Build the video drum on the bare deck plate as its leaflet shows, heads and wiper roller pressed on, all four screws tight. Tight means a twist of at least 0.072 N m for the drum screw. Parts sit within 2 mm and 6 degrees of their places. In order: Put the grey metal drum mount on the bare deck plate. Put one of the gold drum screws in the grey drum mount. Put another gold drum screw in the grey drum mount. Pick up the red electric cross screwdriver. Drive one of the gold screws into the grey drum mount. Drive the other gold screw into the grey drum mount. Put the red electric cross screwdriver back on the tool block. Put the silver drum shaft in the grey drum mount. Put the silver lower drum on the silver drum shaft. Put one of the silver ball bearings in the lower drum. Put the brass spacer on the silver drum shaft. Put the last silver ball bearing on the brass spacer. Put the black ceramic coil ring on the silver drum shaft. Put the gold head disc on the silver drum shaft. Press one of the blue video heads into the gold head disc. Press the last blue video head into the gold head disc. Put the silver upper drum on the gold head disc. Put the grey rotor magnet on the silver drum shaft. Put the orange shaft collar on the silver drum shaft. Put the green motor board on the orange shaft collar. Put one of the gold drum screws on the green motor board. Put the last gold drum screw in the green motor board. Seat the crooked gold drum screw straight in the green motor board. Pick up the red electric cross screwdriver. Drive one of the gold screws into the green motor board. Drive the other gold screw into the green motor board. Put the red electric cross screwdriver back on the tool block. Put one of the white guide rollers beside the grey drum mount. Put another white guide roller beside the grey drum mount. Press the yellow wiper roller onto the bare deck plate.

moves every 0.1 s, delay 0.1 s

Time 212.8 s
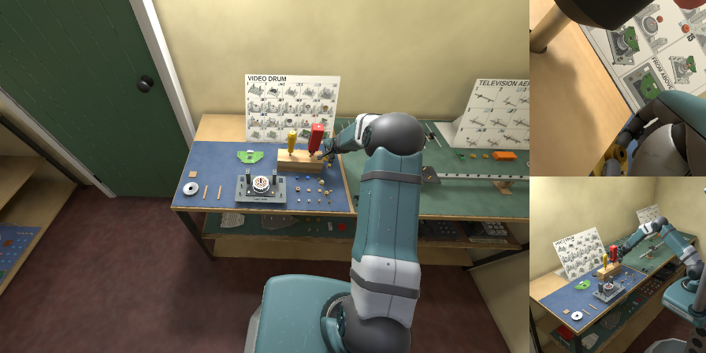C552 R578679420520598503492499600006t519532606i518562608m506544565e562566327 E510553

R501475500m500501498
R501464500
R499455500
R499450500
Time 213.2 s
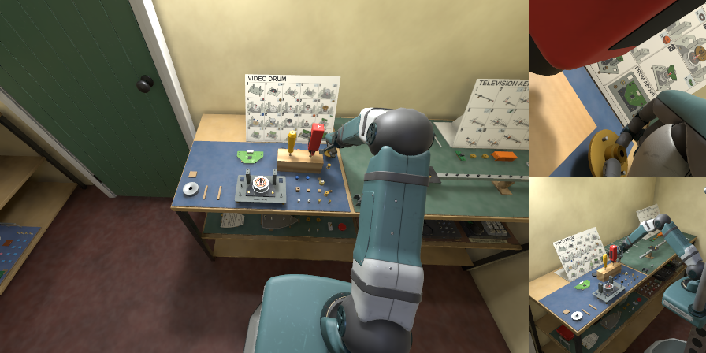C552 R578667420520598503492498600006t519532606i518562608m506545563e561558321 E510553

R499449500t499505498
R499448500500499500500
R497447499
R493448496500499500500
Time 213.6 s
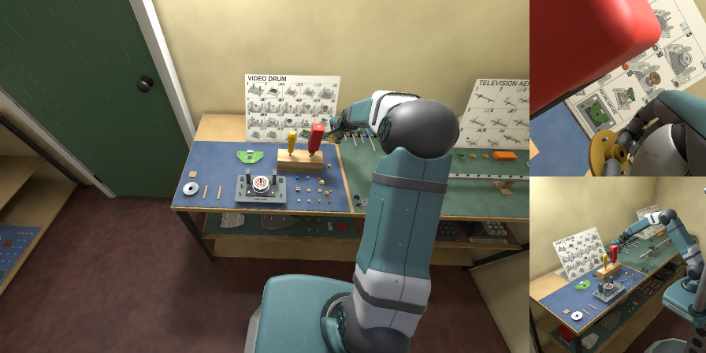C552 R577645420521598504491498600006t518532606i518562608m506545563e559549313 E510553

R487450493500498500500
R479453490500497500500
R472459486499495500500
R464469482499494500500
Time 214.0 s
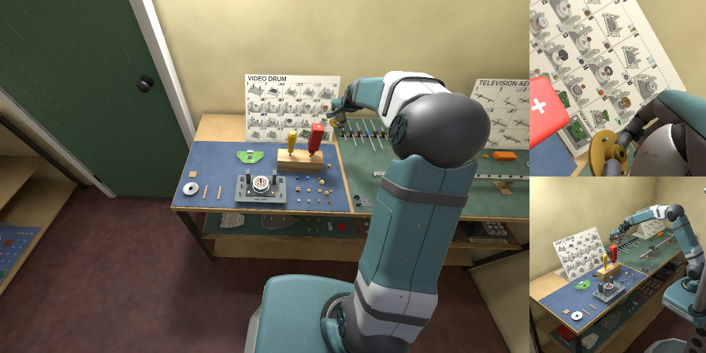C552 R570624416520598505487498599006t518532606i518562608m506545563e555541302 E510553

R457480479500493500500i502491495
R454491478500492500500
R453500477499491500500
R452509477499491500500
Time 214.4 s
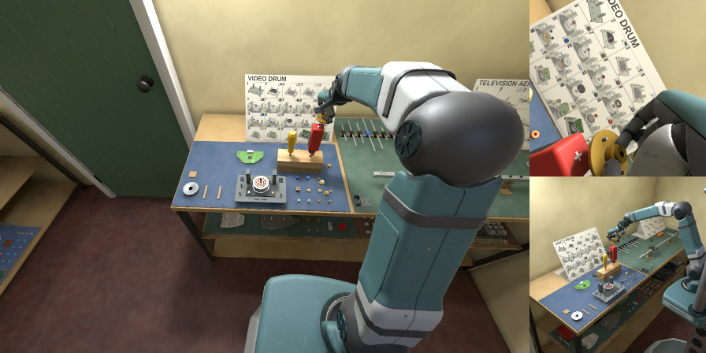C552 R553617408520598507476498597007t518532606i518561608m506545563e550535293 E510553

R452514477500491500500
R453518478500491500500
R454521478499491501500
R454524478499491501500
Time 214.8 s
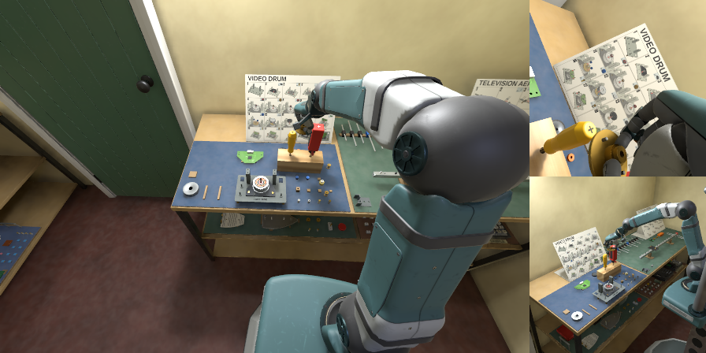C552 R533623398519598510463498593007t518532606i518561608m506545563e546534288 E510553

R455526479500491500500
R456528480500490500500
R457530480500491500500
R459532480500491501500
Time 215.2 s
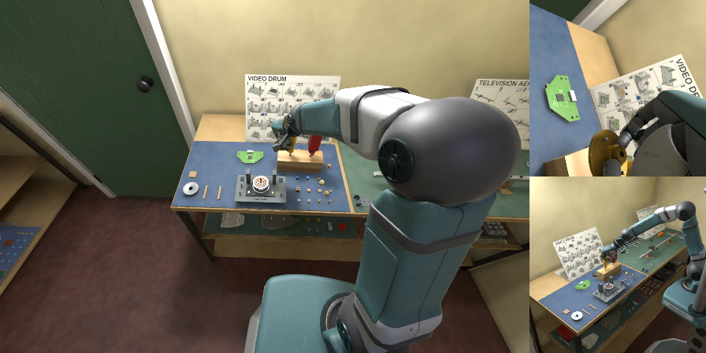C552 R515635390518598512450498587007t518532606i518561608m506545563e541535290 E510553

R461533480500492501500
R467531483499493500500
R473527487500494500500
R482521491500496500500
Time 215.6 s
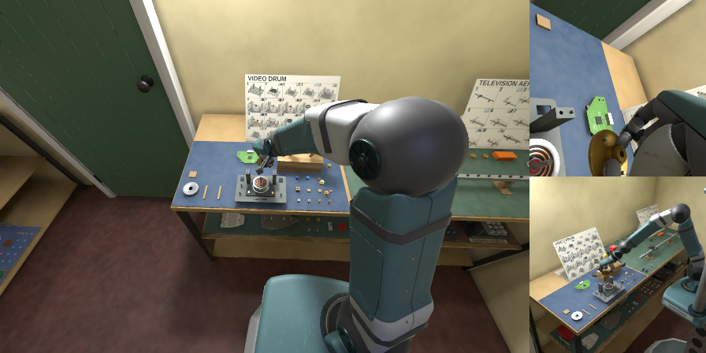C552 R501648383516598513441499581007t518532606i518561608m506545563e535538294 E510553

R489515495
R495508498
R498502499500500501500
hold
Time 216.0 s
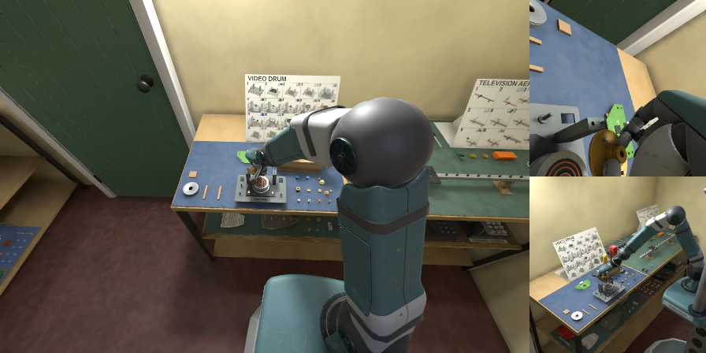C552 R497654381516598514439499579007t518532606i518561608m506545563e533539297 E510553

hold
R503501495
R506503490500500500500
R507504488
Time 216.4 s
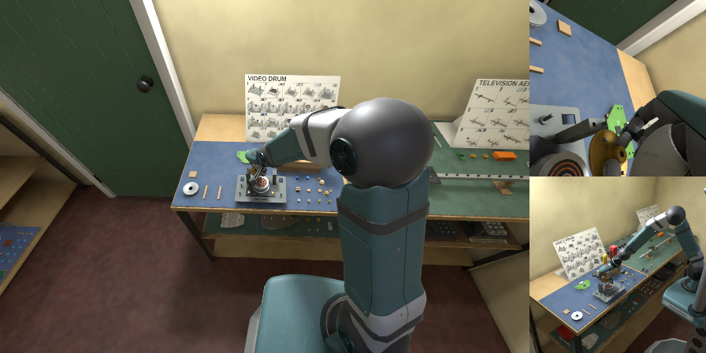C552 R498654380515598514439498579007t518532606i518561608m506545563e534538295 E510553

R506503489
R505502492
R504502495
R502502498
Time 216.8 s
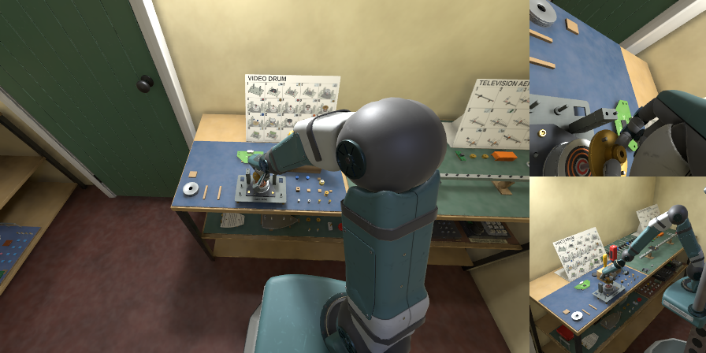C552 R500656376515598514439498579007t518532606i518561608m506545563e534538294 E510553

R501503500
R500503500500500500500
R500503500
hold
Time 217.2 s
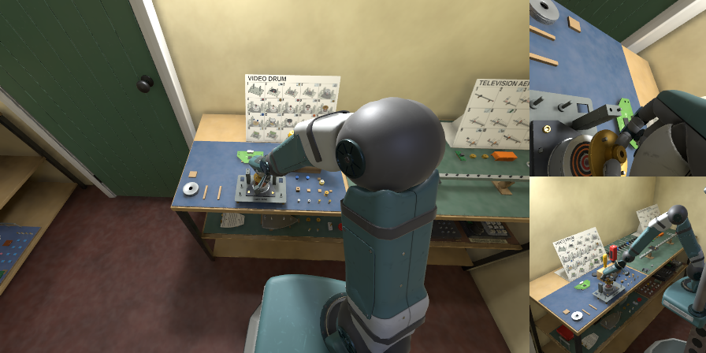C552 R500657375515598514439498579007t518532606i518561608m506545563e534538295 E510553

hold
hold
R500501500499502501500
R500502500498504502500
R500503500498505503500
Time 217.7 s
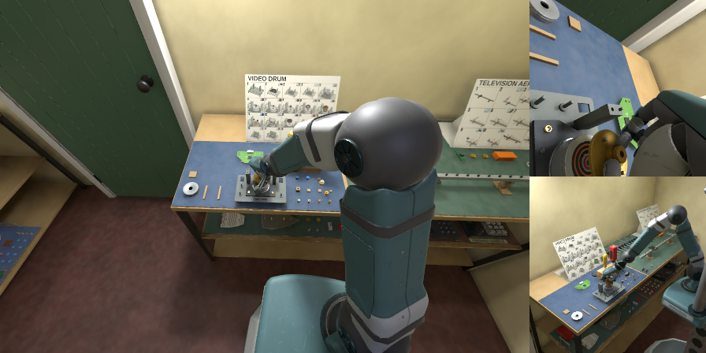C552 R500658375515598513441498580007t518532606i518561608m506545563e534538296 E510553

R500504500497506504500
R500504500497507505500
R501503500497507505500
R501504500497507505500
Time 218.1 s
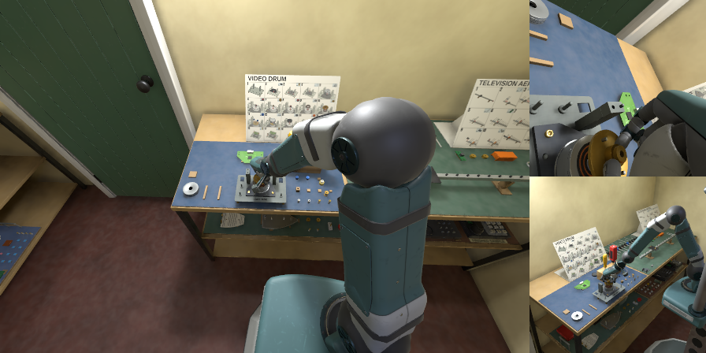C552 R500660375510599508448498586007t518531606i518561608m506545563e534539297 E510553

R500504500497508505500
R500504500498508505500
R501504499498507505500
R501505499498507505500
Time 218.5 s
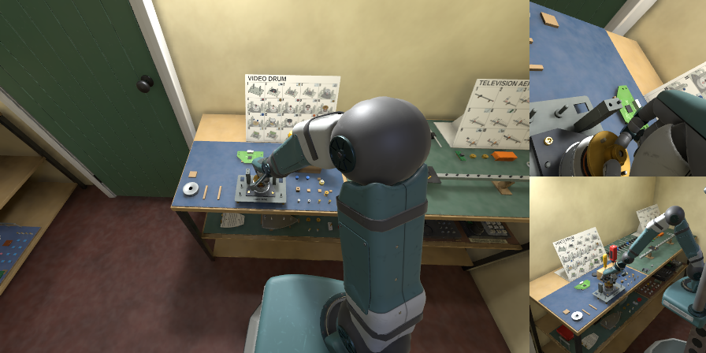C552 R500661375503600503459498591007t518531607i518561608m506545563e534540298 E510553

R500505500498507505500
R500504500498508505500
R501504499498508505500
R501504499498507505500
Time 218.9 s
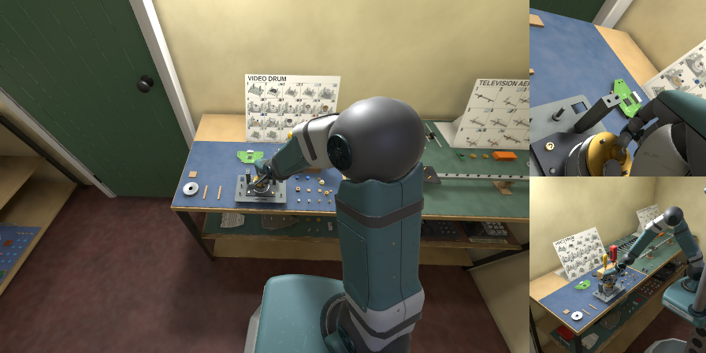C552 R500663375495600500469498595007t518531607i518561608m506545563e533541300 E510553

R500504499499506504500
R500503499499505503500
R500502499499504503500
R500502500t500505498i502491494
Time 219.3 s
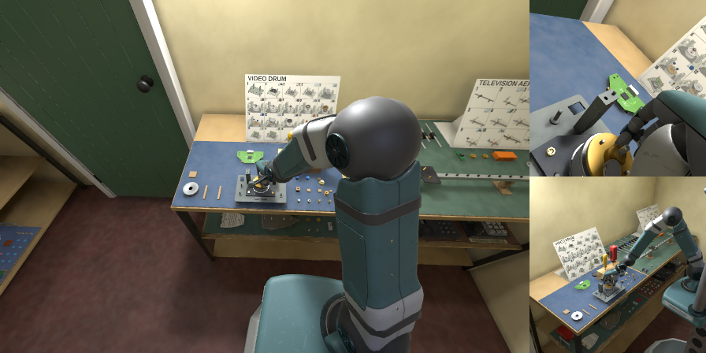C552 R499665375489599499478498597007t518531607i518561608m506545563e533541300 E510553

R500502500500502501500
R500501500500501501500
hold
hold
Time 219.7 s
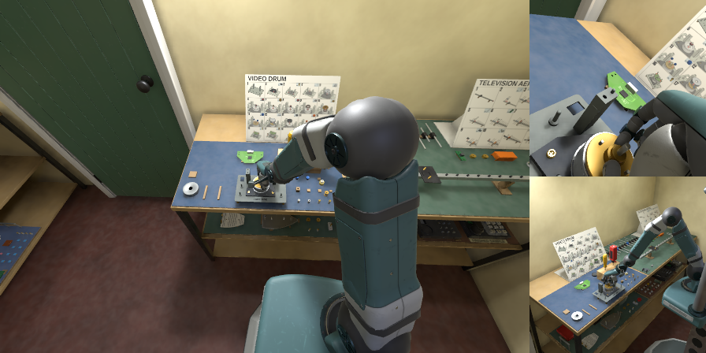C552 R499665375488599499480498598007t518531607i519561608m506545563e533542301 E510553

Rt500505498i501492495
Rt500502499i500496498
R501499500t500499500i500501500
Rt500497501i500503500
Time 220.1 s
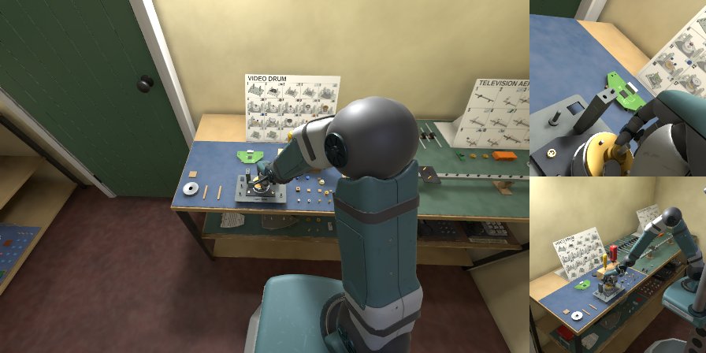C552 R499665375488599499480498598007t518531607i518561608m506545563e533541301 E510553

Rt499495500i500504500
R500500500t499494500i499507500m500499504
Rt499497499i499505500m500500506
Rm500500506
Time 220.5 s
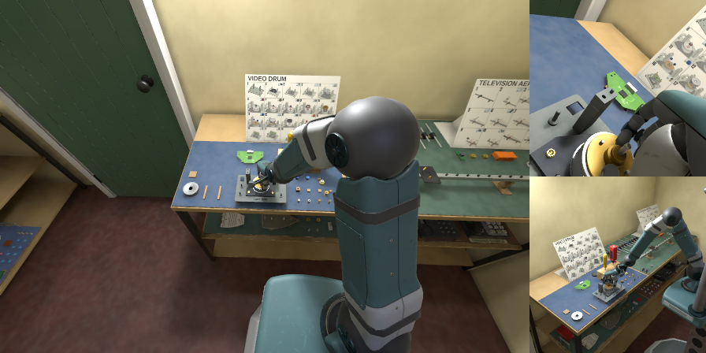C552 R500665375488599499480498598016t517525607i518568608m506544565e533541301 E510553

Rm500500506
Rm500499505
hold
Rm500500502
